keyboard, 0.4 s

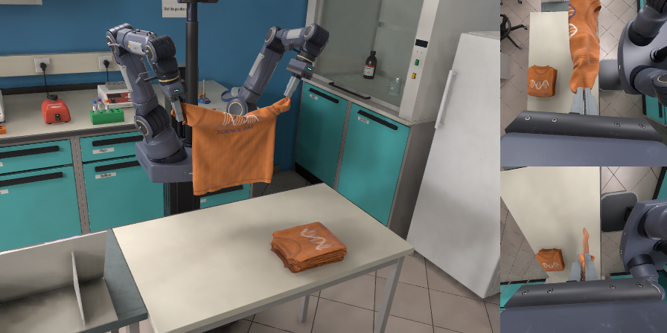R -200 463 1318, 22 97 9, -44 2 90, 4. L 165 419 1513, -38 90 -22, -39 6 92, 3. Base. Camera 898, 3 43 90, 100 -6 0

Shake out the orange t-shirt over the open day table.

R> a7 r9 w1 k1 q1 j3 z2 L> d3 f19 w2 i1 q3 j4 x1
